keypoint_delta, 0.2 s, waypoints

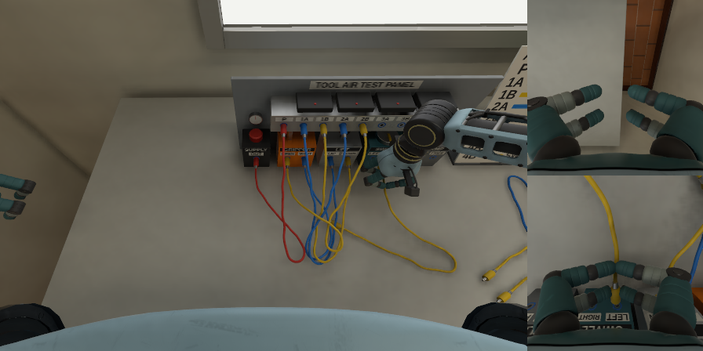R 296 568 313, 0 100 2, -100 0 0, 0, tips 19 -6 108, 19 7 108, -19 12 107, -19 -11 107. L -450 425 180, 0 100 0, -100 0 0, 28, tips 19 22 109, 19 -22 109, -19 -22 109, -19 22 109. Base. Head 0 60. Camera 616, 0 86 50, 100 0 0

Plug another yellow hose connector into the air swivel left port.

R496519508505500502496500502t500508494i500487490m500487490r500513490 L500500500496500499505500499t500500500m500500500r500500500 B500500500
